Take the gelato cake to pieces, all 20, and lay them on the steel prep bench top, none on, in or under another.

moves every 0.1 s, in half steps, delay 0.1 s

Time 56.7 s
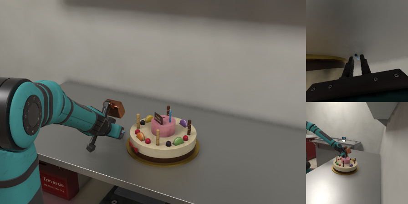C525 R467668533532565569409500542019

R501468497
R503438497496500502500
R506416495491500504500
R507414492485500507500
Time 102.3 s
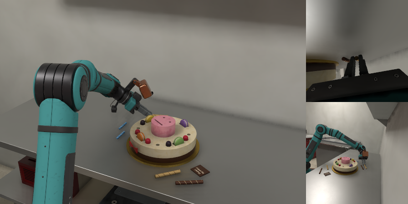C525 R498668575577564506491501600011

hold
hold
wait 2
R503468492502502500500
R505440486504506504500
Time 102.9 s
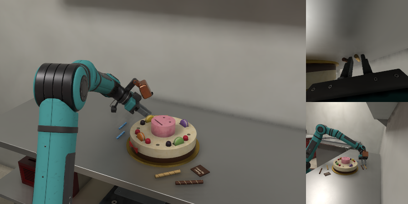C525 R498668575576564506491501600024

R506420474503514512500
R507422464500524520500
R508432458501532524500
R509440454502534526540
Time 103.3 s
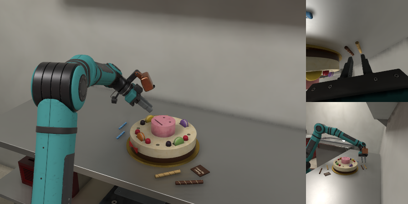C525 R499655570571570500501499600024

R510448450503534528540
R509452445505534528540
R510458444506534527540
R511460441505536527534
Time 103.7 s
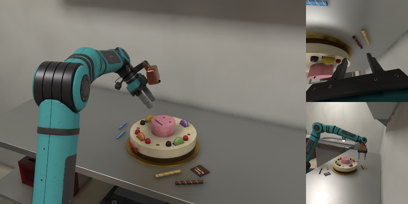C525 R500646561557581488523499597075

R512464441507536527500
R512466439508534527500
R513470439511534524500
R512472438512534523500
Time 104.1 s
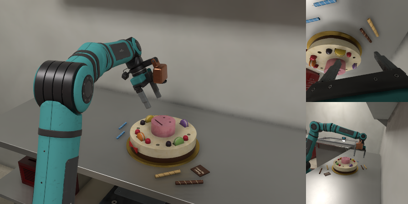C525 R502640551540590482543499590099

R513476437514534524500
R512478437516534523500
R513480436517534522500
R514482438518534521500
